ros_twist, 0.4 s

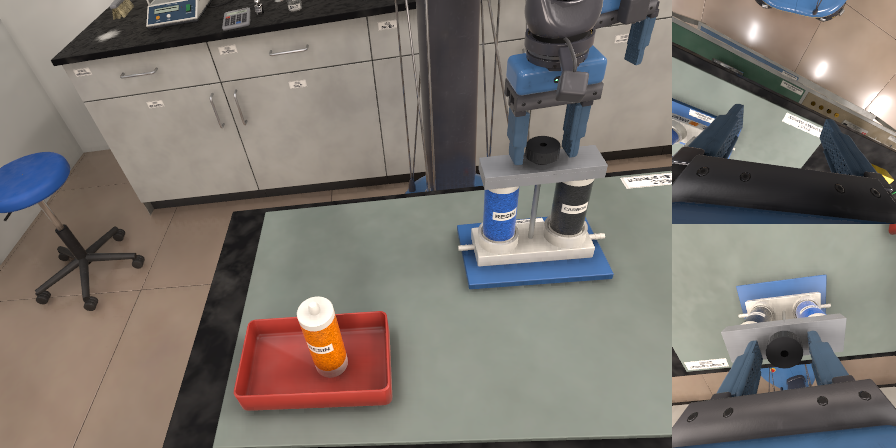R 687 -217 206, 0 0 -100, -22 -98 0, 57. L 519 -12 196, 0 0 -100, 0 100 0, 94. Camera 1149 -540 594, -74 7 -67, 24 96 -17

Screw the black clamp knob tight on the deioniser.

right_twist: {linear: {x: 0.001, y: -0.001, z: -0.002}, angular: {x: 0.00, y: 0.00, z: 0.00}}
right_gripper: {position: 0.017}
left_twist: {linear: {x: 0.000, y: 0.000, z: 0.000}, angular: {x: 0.00, y: 0.00, z: 0.00}}
left_gripper: {position: 0.094}
